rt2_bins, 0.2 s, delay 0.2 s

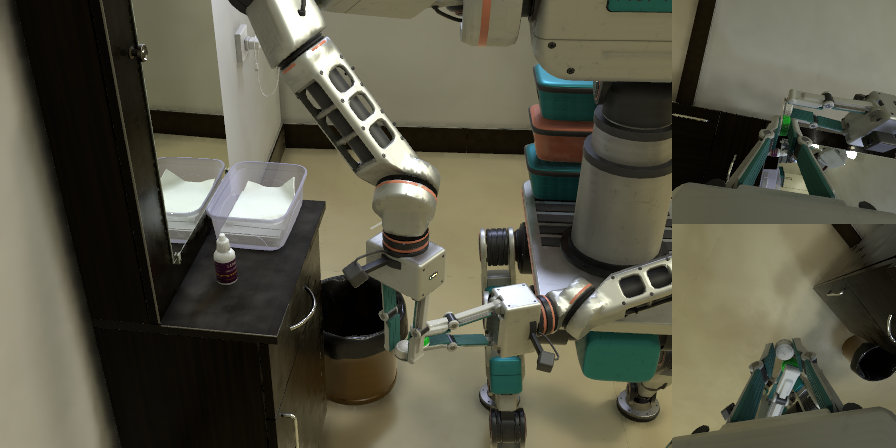R 424 -377 40, 0 0 -100, -60 -80 0, 32. L 386 -349 23, 35 -94 0, 0 0 100, 14. Camera 1382 -346 864, -84 -11 -54, -11 99 -3

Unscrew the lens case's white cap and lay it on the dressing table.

0 128 129 128 128 128 176 172 128 128 128 128 128 128 255
